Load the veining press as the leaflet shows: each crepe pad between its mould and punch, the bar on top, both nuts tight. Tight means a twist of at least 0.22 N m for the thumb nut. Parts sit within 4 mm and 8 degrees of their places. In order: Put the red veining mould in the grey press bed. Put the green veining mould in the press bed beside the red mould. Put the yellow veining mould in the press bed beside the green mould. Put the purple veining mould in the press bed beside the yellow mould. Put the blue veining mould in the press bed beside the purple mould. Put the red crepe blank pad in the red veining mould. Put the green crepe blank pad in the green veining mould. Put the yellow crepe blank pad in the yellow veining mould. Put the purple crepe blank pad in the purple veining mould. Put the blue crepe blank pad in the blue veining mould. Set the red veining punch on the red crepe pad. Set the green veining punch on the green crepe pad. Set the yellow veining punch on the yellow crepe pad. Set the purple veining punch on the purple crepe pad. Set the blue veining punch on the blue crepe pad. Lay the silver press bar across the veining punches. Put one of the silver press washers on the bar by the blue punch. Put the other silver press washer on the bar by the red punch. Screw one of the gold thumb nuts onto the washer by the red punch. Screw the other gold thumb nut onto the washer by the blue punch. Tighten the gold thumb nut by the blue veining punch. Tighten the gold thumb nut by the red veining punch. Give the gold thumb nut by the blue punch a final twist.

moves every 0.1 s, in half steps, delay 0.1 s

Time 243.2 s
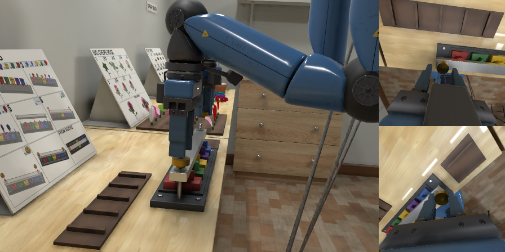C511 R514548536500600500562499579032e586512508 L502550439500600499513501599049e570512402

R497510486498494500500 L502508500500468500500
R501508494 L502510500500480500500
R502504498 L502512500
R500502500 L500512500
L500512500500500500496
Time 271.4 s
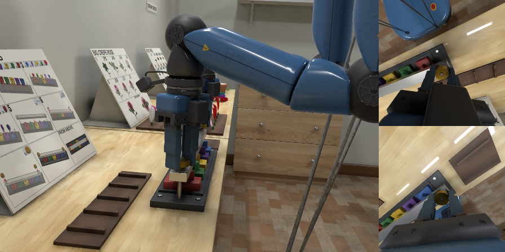C511 R514556534500600500562500578034e588512507 L503556439500600500428500430032e571512401

R500498500500570500500 L497498497500570500500
R500498500500590500500 L498498498500590500500
R500498500500600500500 L498498498500598502500
R500498500500602500500 L500498498500602502500
R500498500502600500500 L500498498500602500500
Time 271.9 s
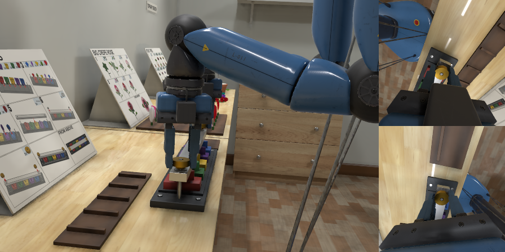C511 R514556533500600500600500506034e588512507 L503556439500600501400500505032e571512401

R500498500502598500500 L498498498498600500500
R500498500500600500500 L498498498498600500497
R500500500500596500500 L498498500500598500500
R500500500500578500500 L500500500500580500500
R500500500500556500500 L500500500500558500500
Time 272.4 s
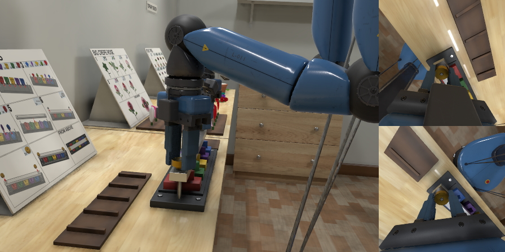C511 R514556534500600500564500424034e588512507 L503556439500600500445500584032e571512401

R502500500500530500500 L500500500500530500500
hold
L500500500500502500500
R502500500500500500500
hold
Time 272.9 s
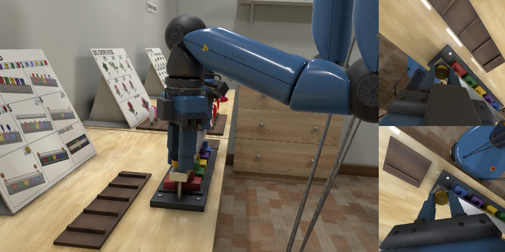C511 R514556534500600500558500418034e588512507 L503556439500600500453500588032e571512401

hold
R502500500500520500500 L500500500500520500500
R500500498500546500500 L498500500500546500500
R500500498500570500500 L498500500500570500500
R500500498500590500500 L498500500500590500500
R502500500500598500500 L500500500500598500500
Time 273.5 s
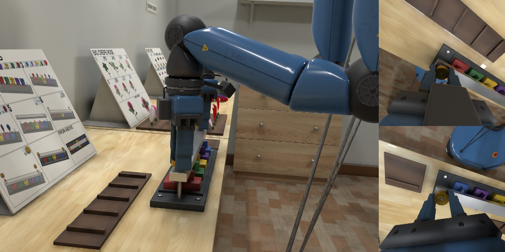C511 R514556534500600500520500402034e588512508 L503556439500600500492500600032e571512401

R502500500500600500500 L500500498500600500500
R502500500500600500500 L500500498500600500500
R502500498500600500500 L500500498500600500500
R502500498500600500500 L500500498500600500500
R502498498500596500500 L500500500500594500500
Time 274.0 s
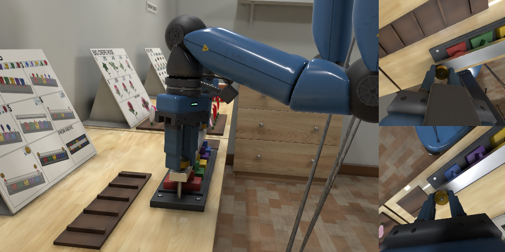C511 R514556534500600500431500428034e588512507 L503556439500600500578500563032e571512401

R502498498500578500500 L500500500500578500500
R502500498498554500500 L500500498502556500500
R502500498498528500500 L500500498502530500500
R502498498500510500500
hold
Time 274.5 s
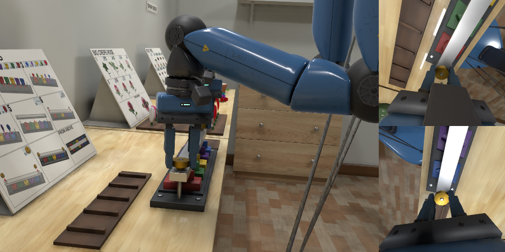C511 R514556534500600500404500474034e588512507 L503556439500600500599500514032e571512401

hold
R502498498500520500500 L500500498498520500500
R502498498500544500500 L500500498498546500500
R502498498498568500500 L500500498500570500500
R502498498498588500500 L500500498500588500500
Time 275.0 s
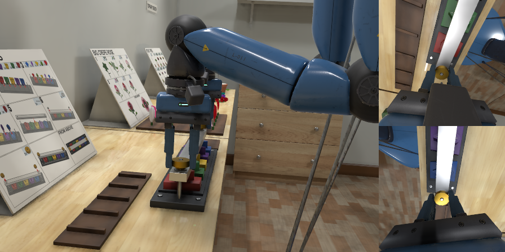C511 R514556534500600500400500506034e588512507 L503556439500600500598500481032e571512401

R502498498500598500500 L498500498500598500500
R502498498500600500500 L498500498500600500500
R500498498500600500500 L498500498500600500500
R500498498500600500500 L498500498500598500500
R500498498500600500500 L500500498500598502500
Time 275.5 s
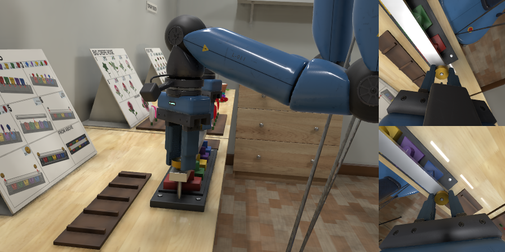C511 R514556534500600500439500580034e588512507 L503556439500600500550500414032e571512401

R500498498500596500500 L500500498500596502497
R500500498498578500500 L500500498500578500500
R499500496498556500500 L500500498500556500500
R500500498500530500500 L500500498500530500500
hold
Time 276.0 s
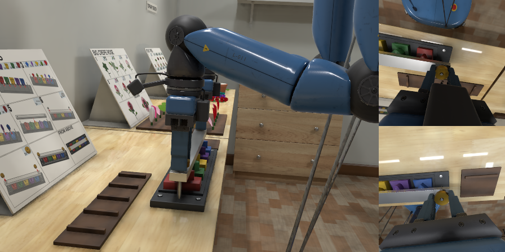C511 R514556534500600500507500600034e588512507 L503556439500600500481500402032e571512401

hold
hold
hold
R500500498500500500507 L500500498500500500509
hold
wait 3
